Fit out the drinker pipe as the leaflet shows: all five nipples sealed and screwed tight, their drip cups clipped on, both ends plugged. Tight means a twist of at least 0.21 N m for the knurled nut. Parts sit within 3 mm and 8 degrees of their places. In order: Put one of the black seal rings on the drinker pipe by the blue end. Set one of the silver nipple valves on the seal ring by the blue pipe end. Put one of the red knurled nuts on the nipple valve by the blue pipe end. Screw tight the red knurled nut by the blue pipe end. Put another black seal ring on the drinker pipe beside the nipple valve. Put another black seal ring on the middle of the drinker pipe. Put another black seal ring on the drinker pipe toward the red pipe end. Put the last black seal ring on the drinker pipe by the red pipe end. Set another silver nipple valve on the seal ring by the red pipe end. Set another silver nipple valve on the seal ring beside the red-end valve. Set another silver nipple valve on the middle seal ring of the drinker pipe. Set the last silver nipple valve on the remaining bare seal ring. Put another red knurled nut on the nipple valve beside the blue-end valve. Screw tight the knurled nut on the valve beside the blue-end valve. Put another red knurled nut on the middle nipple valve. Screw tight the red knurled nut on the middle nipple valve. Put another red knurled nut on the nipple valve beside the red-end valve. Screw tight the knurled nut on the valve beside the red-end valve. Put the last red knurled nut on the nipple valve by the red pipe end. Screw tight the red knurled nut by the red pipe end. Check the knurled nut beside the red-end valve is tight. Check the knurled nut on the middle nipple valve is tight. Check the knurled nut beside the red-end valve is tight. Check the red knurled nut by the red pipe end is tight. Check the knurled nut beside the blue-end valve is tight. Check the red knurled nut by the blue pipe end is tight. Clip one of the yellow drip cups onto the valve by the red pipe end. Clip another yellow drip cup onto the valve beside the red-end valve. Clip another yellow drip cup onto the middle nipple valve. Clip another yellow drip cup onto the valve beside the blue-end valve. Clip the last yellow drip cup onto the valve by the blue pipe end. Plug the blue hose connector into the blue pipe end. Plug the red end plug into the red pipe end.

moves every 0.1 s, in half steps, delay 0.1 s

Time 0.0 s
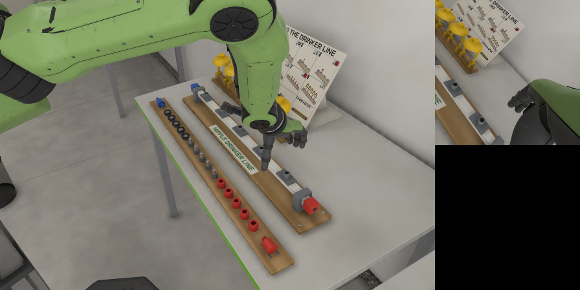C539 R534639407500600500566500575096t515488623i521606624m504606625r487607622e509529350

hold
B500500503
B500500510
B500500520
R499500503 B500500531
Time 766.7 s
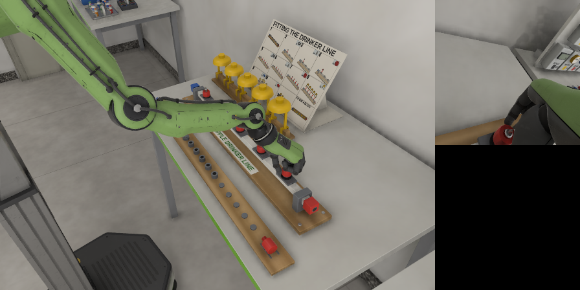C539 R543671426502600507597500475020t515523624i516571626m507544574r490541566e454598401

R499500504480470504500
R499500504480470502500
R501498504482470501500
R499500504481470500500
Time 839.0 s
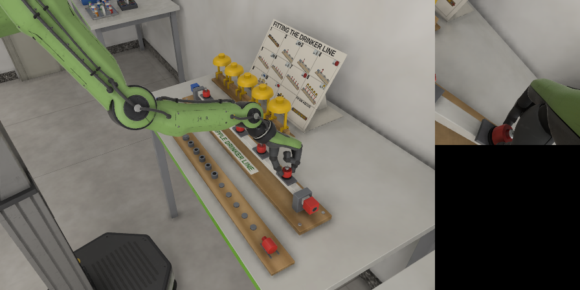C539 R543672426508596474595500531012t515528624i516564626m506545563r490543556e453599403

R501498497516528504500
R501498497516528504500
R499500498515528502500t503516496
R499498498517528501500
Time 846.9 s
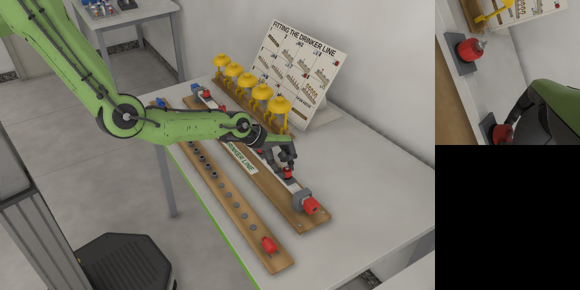C539 R543672426536585462573500569011t514528624i515566625m507543568r490540560e448601399

R504498499514528510500
R504500499514528510500
R504500499513528509500m500501498r500501499
R504500499515528508500
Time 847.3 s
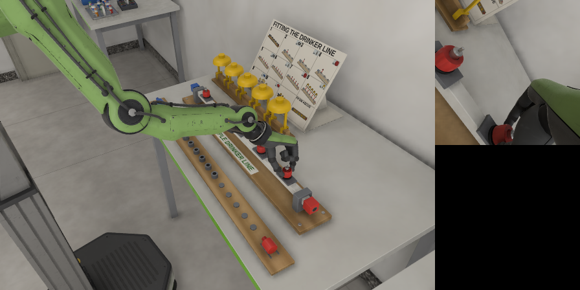C539 R543672426521591465585501553011t514528624i515565625m507543565r490541557e451600401

R503500497514528506500
R503500497514528506500
R503500497514528506500
R503500497514528506500
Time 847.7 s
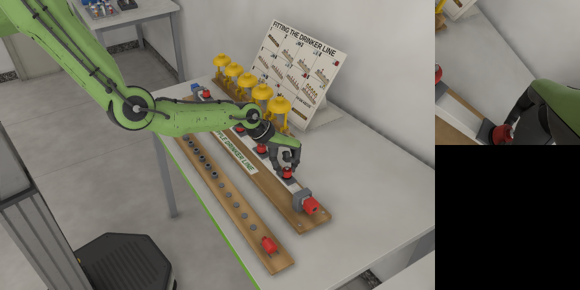C539 R543672426510595472594500535012t514528624i515565625m507544563r490542556e453599403

R503498497516528504500
R503498497516528504500t505516495m500501499r500501499
R501500497515528502500
R501500497517528501500
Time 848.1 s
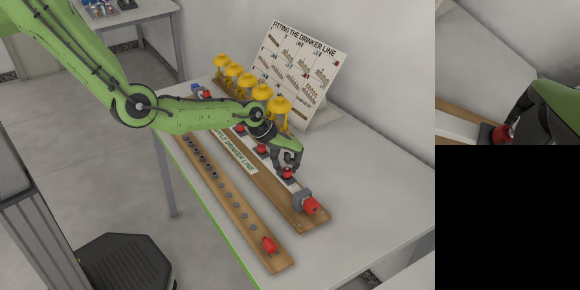C539 R543672426502598481599501516012t514528624i515565625m507545563r490543556e455598403

R501500497517528501500
R501500497516528499500
R501500497516526499500
R501500497516526499500
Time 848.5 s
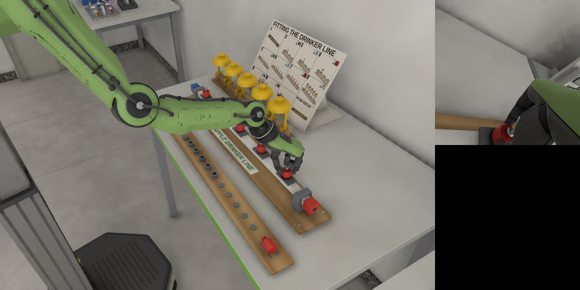C539 R543672426499600493600500496012t515528624i515565625m507545562r490543555e455598403

R501498497518526497500
R501498497520526496500
R501500497519526494500
R499500498521524494500
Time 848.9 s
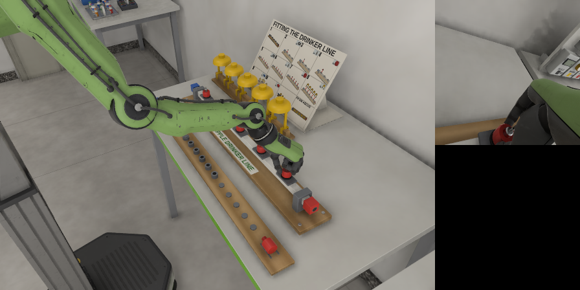C539 R543672426501600506597500477012t515528624i515565625m507545562r490543555e454598402

R499500498523524493500
R499500496522522491500
R499500496524520490500
R499500496524516489500
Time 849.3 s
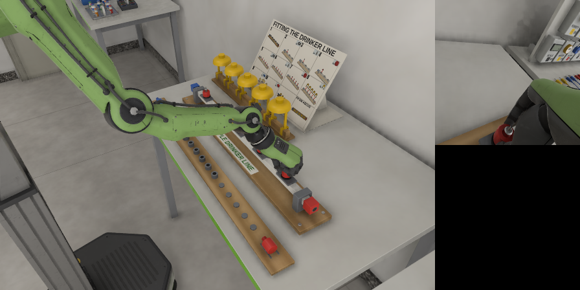C539 R543672426508598520592500461012t515528624i515565625m507545562r490543555e452599399

R499500496524512489500
R499500498522510489500
R499500498516506491500
hold
